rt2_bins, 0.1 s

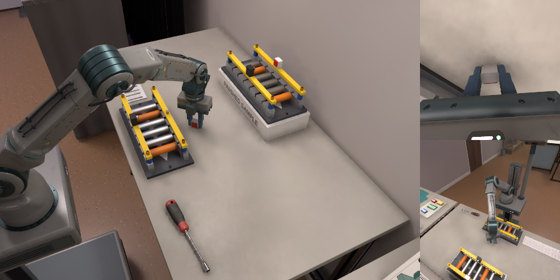R 632 123 20, 0 0 -100, 72 -70 0, 27. Base. Camera 313 -698 843, 29 63 -72, 91 -41 1

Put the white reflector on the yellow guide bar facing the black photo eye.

0 125 129 137 128 128 121 255 128 128 128
